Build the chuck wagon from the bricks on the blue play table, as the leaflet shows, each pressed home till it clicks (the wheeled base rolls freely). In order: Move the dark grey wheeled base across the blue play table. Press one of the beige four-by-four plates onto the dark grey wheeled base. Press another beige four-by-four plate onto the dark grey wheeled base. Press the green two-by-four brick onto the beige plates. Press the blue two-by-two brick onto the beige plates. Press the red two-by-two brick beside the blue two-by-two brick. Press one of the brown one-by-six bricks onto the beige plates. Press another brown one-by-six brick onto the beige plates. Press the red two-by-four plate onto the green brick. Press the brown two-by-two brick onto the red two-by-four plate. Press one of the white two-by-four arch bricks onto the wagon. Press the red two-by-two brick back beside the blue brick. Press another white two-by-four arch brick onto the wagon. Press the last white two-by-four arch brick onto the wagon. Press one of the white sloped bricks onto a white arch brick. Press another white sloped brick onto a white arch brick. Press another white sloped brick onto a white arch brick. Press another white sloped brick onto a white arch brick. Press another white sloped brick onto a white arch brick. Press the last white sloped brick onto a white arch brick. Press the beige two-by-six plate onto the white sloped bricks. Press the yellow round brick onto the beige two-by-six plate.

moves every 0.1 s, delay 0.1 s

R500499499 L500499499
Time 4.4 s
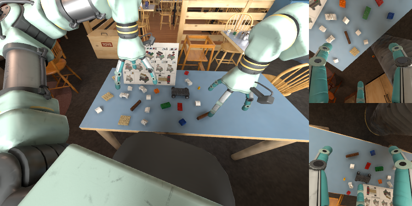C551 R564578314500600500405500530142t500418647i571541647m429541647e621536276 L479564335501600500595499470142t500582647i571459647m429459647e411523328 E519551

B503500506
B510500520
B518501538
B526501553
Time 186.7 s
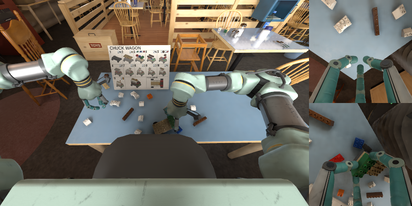C552 R526619316500600499411500454044t500485638i537510645m464506644e596560317 L432607330501600500598499478016t500516646i514492646m487492647e374543289 E500552

R506498494500475500500i471495491m529498491
R506498493500475500500t500498501i472495491m528498491
R507498493500475500500m528499492
R507498493500475500500
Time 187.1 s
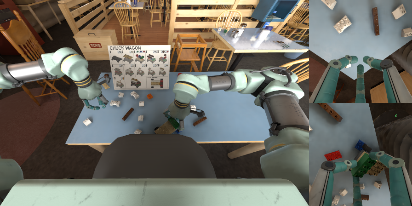C552 R528618314500600499426500432046t500482640i537510645m464506644e598558317 L432607330501600500598499478016t500516646i514492646m487492647e374543289 E500552

R507498493500476500500
R507498493500476500500
R507499494500476500500
R507499494500475500500
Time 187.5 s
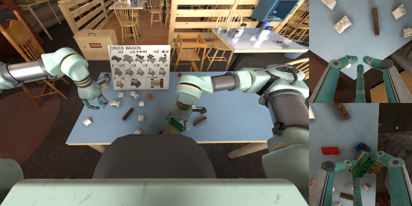C552 R530618312500600499447500415047t500482640i537510645m464506645e600555316 L432607330501600500598499478016t500516646i514492646m487492647e374543289 E500552

R506500494500475500500
R506502494500475500500
R506503494500475500500
R505505496500475500500
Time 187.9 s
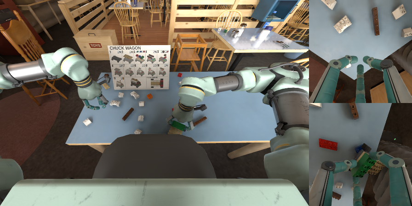C552 R532619310500600499472500404047t500482640i537510645m464506645e602553315 L432607330501600500598499478016t500516646i514492646m487492647e374543289 E500552

R503505497500476500500
R501506498500477500500
R500505498500480500500e498495501
R500504499500483500500 Le501500502
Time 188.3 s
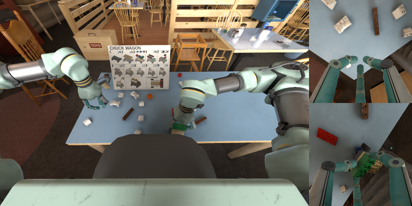C552 R531619308501600499496499400047t500482640i537510645m464506645e600550313 L430605330501600500597499477016t500516646i514492646m487492647e372541290 E500552

R500502499500487500500
R501502499
hold
hold
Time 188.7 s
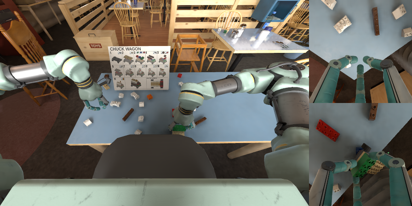C552 R533623310501600499511499401047t500482640i537510645m464506645e602552315 L432608330500600500598499478016t500516646i514492646m487492647e374545289 E500552

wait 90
R501498499
R501497499
R501495499
R500494499
R500492499
